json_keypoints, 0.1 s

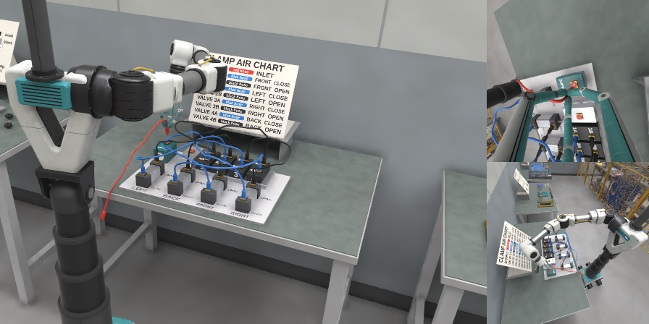R 614 -91 995, -27 13 -95, 54 -80 -26, 2, tips 0 -7 201, 5 2 199, -9 6 201. Base. Camera -1053 -671 1803, 86 14 -48, 18 -98 5
{"arm": {"points": [645.8, -107.3, 1110.0, 607.5, -82.5, 998.4, 619.6, -100.3, 992.5], "thumb": [0.0, -6.9, 200.8], "index": [4.6, 2.3, 198.9], "middle": [-8.7, 6.1, 201.2]}, "base": [0.0, 0.0, 0.000]}

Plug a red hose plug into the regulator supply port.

{"arm": {"points": [645.8, -108.8, 1099.1, 605.4, -83.4, 988.5, 616.2, -99.3, 982.8], "thumb": [0.0, 3.5, 196.7], "index": [-4.4, -2.5, 195.5], "middle": [3.8, -1.8, 196.0]}, "base": [0.1, 0.0, 0.000]}
